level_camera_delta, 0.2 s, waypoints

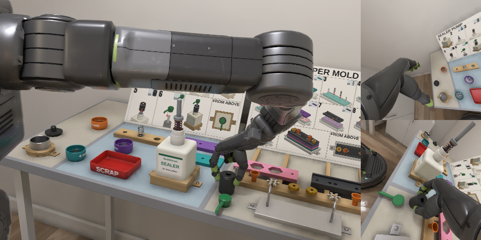R 144 473 825, 0 100 -1, -84 1 54, 33, tips 15 23 124, 24 70 125, 6 71 125, -10 43 56, -22 42 51. L -312 45 1027, 0 100 0, -2 0 -100, 96, tips 15 12 123, 21 -106 124, 4 -106 125, -13 -107 122, -28 -104 102. Camera 516, 2 36 93, 100 -5 0

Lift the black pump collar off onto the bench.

R499502500500500500485t503529491i498487496m500485495r500500500l500500500 L500500500500500500500
